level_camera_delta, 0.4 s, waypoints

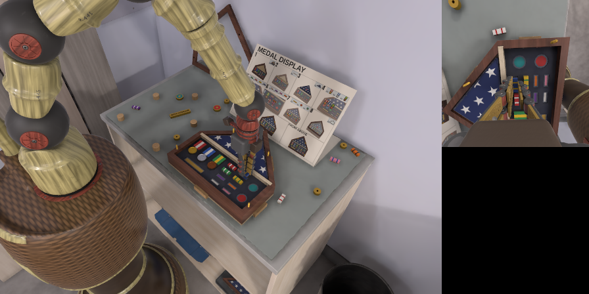R 74 818 641, 0 100 1, -70 1 -71, 11. Base. Camera 909, 0 74 67, 100 0 0

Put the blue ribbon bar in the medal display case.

R498508500500500500496 B500500500
